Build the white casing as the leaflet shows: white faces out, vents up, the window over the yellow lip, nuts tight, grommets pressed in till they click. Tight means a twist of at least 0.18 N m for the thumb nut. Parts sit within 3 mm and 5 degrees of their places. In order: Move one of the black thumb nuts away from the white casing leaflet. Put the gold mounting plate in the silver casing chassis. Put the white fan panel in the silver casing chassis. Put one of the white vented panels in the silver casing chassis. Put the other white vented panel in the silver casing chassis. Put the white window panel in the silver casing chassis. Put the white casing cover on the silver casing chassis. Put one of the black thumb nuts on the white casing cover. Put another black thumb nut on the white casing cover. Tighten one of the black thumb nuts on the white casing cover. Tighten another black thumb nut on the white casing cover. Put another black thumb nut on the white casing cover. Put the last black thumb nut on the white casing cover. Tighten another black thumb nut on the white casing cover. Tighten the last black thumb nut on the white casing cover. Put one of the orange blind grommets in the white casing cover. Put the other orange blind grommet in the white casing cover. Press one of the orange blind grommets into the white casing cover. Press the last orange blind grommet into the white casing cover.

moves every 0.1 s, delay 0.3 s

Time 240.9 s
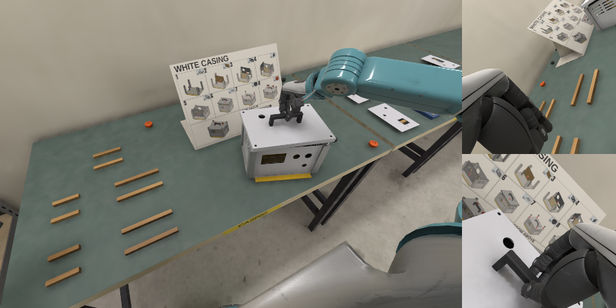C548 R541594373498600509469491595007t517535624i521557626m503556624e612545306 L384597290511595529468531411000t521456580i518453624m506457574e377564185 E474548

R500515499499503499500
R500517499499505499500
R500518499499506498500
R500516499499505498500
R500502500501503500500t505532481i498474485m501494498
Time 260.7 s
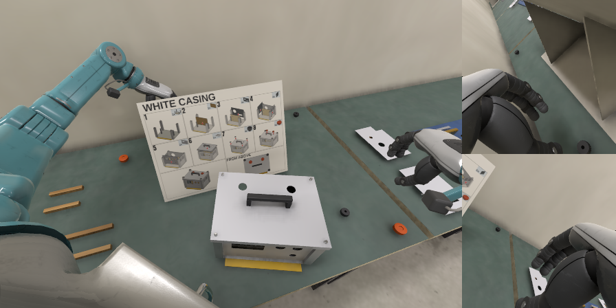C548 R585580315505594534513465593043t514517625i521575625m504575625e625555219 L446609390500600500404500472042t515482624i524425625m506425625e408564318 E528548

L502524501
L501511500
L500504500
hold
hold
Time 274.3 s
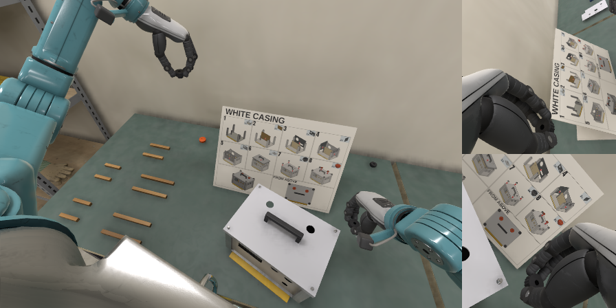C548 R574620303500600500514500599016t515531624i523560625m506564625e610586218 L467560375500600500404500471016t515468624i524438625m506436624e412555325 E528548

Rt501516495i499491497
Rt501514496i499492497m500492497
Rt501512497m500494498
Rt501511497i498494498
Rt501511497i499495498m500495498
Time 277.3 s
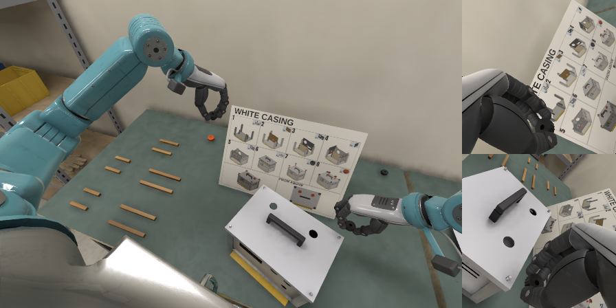C548 R572620301500600500423500564015t515531624i523560625m506564625e617576220 L489583360500600500419500441016t515468624i524438625m506436624e411568319 E528548

R499501498499482499500 L513515491500494500500
R499500499500481499500 L513515490500494500500
R498500499500481500500t501512497 L514514490500494500500
R498500499500482500500 L514514490500494500500t502481493
R498500499500482500500 L514514491500494500500
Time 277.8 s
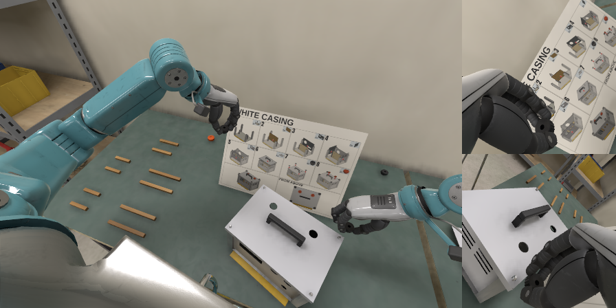C548 R571621300500600500406500535016t515531624i523560625m506564625e615575227 L496590355500600500426500433016t515468624i524438625m506436624e416573319 E528548

R499500499500481500500 L513515491500494500500
R499500499500481500500i499495498m500495498 L514515490500494500500
R498501499500481500500t500511497 L514514490500494500500t501480493i498508498
R498500499500482499500t500510497 L514514490500494500500
R498500499499482499500i499495499e494493515 L514515490500494500500
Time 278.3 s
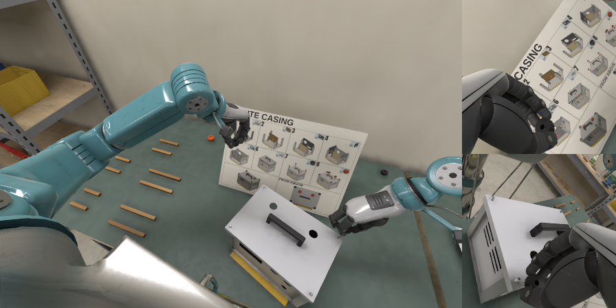C548 R570621299500600500400500501016t515531624i523560625m506564625e612574234 L503598350500600500434500425015t516468624i524438625m506436624e422579318 E528548

R498500499499481500500t501511497 L514515491500494500500
R499500499500481500500t501512497i499494499m500494498 L513514491500494500500
R499500499500482500500 L513514490500494500500t500482494
R498501498500482500500t501511497i499495498m500495498 L514515490500494500500
R498500499500481500500t500509498m500496499 L514515490500494500500
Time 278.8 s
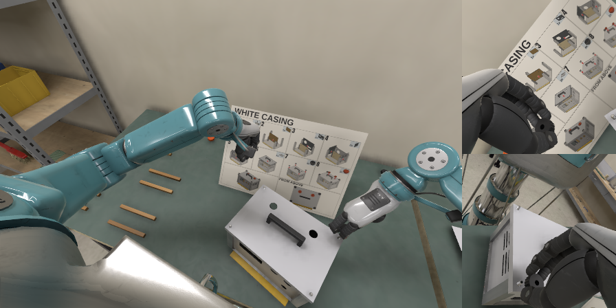C548 R569621299500600500406500467016t515531624i523560625m506564625e608572243 L511606345500600500443500418016t516468624i523437625m506436624e430585316 E528548

R499500499500481500500t500507498i500497499m500497499 L514514490500494500500i499507498m500510496
R498500499500482499500e493491513 L514514491500494500500
R499500499500482499500t501507498e495487513 L514515491501494500500
R499500499500482500500t501506498e496486512 L513514491501494500500
R499501498500484500500e497486511 L511513491500494500500t500483494i499506498m500509496
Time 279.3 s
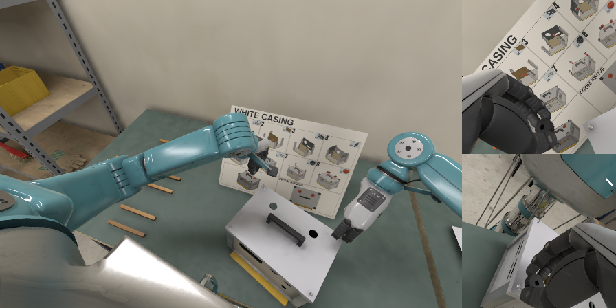C548 R569621298499600500422499437016t515531624i523560625m506564625e604571249 L518613340500600500453500412016t515468624i523438625m506436624e438591313 E528548

R498500499500488500500t501507498m500495498 L509509493500496500500
R499500500500491500500t501510497i499495498m500494498 L507506495500497500500
Rt501512497i499494498e498496504 L503503498
R500500500t501513497m500493498 Lt501482494i499507498m500511496
Rt501514496i499494498m500493497
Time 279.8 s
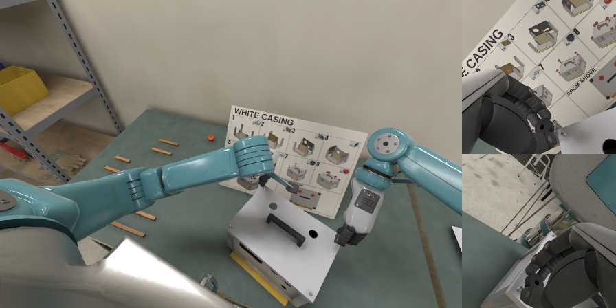C548 R568621297500600500444500417017t515531624i524560626m506564625e602564255 L524620335500600500462500408016t515468624i523438625m506436624e445595309 E528548

L500500500
R500501500t501511497i499495498m500495498 L500501500
R502505500t501509498i499496499m500496499 L500505499
R503509499 L500509498
R502509499m500495498 L500509498
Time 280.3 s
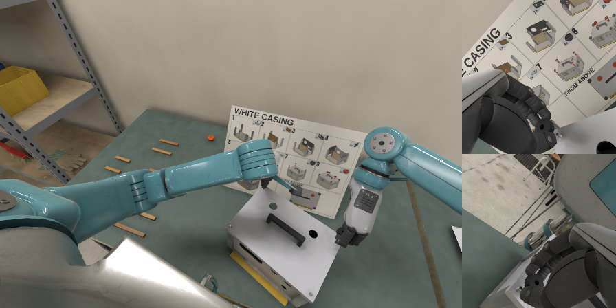C548 R568621297500600500448500415016t515531624i524559625m507564625e601563256 L525621335500600500463500407016t515468624i523438625m506436625e446596309 E528548

R501507500t501508498 L500507499
R500505500t501507498i499497499m500497499 L500506500
R500504500t500506498 L500505500
Rt500505498
hold
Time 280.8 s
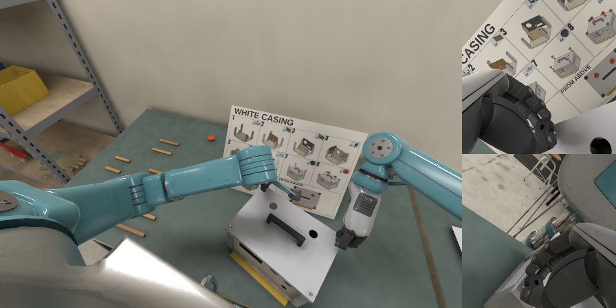C548 R569625297500600500447500415016t515531624i524560625m507564625e601565256 L525625334500600500463500407016t515468624i523438625m506436625e446597308 E528548

Rt501509498m499495498
Rt501513496i499495498m499494497
R500501500500504500500t502516496i499493498m499493497 L500501501500504500500t501483494i499506498m500509496
R499501500500523500500 L499501500500523500500
R499501500500544500500t502517495m500492497 L499501500499544500500
R499500499500554500500t501515496e530507462 L499502500499555500500t501481494m499510496e463472523
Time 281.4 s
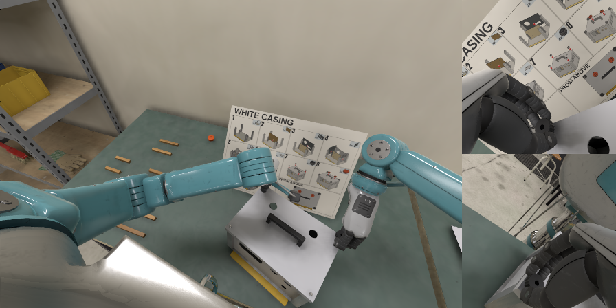C548 R569626297500600500447500415016t515531624i524559625m506564625e600565256 L525626334500600500463500407016t515468624i523438625m506436625e445597307 E528548

R498501499500556500500t501513496i499494498m500494498 L499501500500557500500t501480493i499507498m499511496
R498501500500556501500t501511497i499495499m500495499 L499501500500555500500t501479493i499508498
R499501500501554501500t500509497i499497499m500497499 L499501501499554499500
R499501501501552501500t500508498e519499459 L499501501499552499500
R499501501500551500500t500507498i499497499m500497499 L499501502499550500500t501481493i499507498
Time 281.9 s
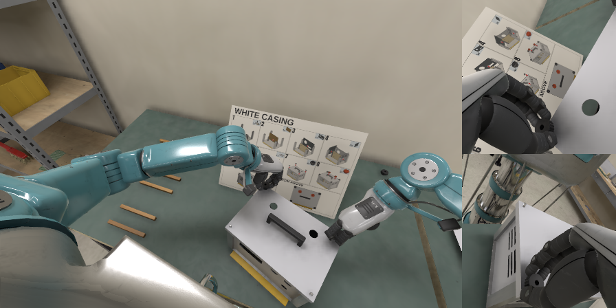C548 R568626297501600500402501481015t516531624i524559625m506564624e611568242 L525626334499600501407499464016t515468624i523438625m506436624e432587316 E528548

R499501501500550500500t501508498m500496499e508506468 L500501502499550500500t500482494m500510496
R498501501501550501500t501510498i499496499m500495499e497524469 L500502501499552500500t500484494i499506498m500509496
R498501501501551501500m499494498e487536473 L500501501500553500500t500485495
R499501502500553500500t502510497m499495498 L500501501500554500500i499505498
R500501502500555500500t501507498i500498499m500497499 L500501501500555500500t500490497i500504499m500506498e556481504
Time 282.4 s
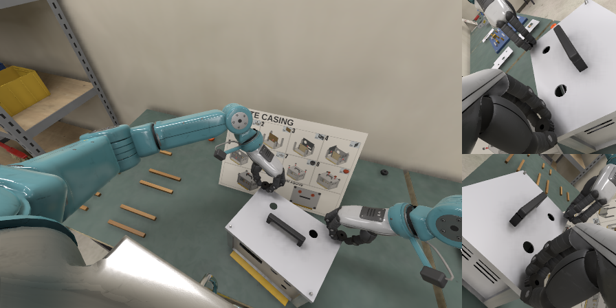C548 R567626297501600499426501567016t515531624i524560625m507564625e620569222 L525626334500600500415500553015t516468624i523438625m506436624e438577324 E528548

R500501503501557500500t500501500i500499500m501499500 L501501501500556500500t500498500i500501500m500501500
R501501502501551499500t500499500i500501500m501501500 L501501501500550501500t500501500i500499500m500499500
R501500501501530499500t500499500i500502500m500502500 L500501500500530501500t500501500i500499500m500499500
R500500500500511499500t501499500i500503500m500502500 L500501500t499501500i500498500m500498500
Rt501498500i500503500m500503500 L500500500501502500500t499502500i500497500m500497500
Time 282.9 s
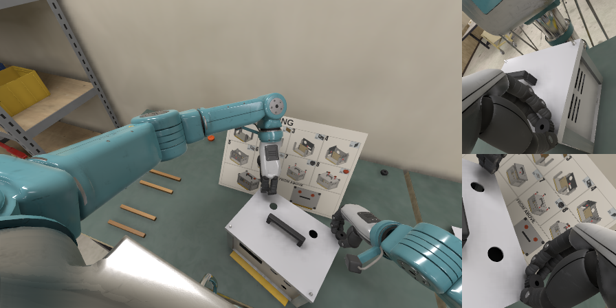C548 R567626298499600500514500599018t514529625i524559625m507564625e611587216 L525626335501600500497500600018t516469624i524437625m506436624e465570327 E528548

Rt500496500i500504500m500503500 Lt499502500m500497500
Rt500497500i500504500m500501500 Lt499502499m500499500
Rt500499500i500505500 Lt500502500i500498500m500501500
R500501501500487500500 L501500500500488500500t500502500m500501500
R500501500500465500500 L501500500500466500500e467509506
